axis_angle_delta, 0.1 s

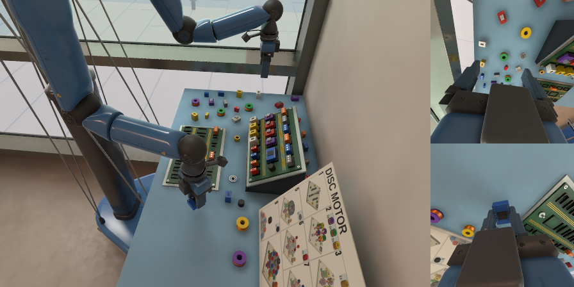R 346 -285 65, -1 -1 -100, -70 71 0, 33. L 550 275 207, 0 0 -100, 0 -100 0, 94. Base. Camera 452 -717 761, -8 69 -72, 99 10 0

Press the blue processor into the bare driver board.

right position: -0.6 2.9 0.2; rotation: 0.06 -0.05 1.00 8.5; gripper: 0.0
left position: 0.0 0.0 0.0
base: 0.0 0.0 0.0
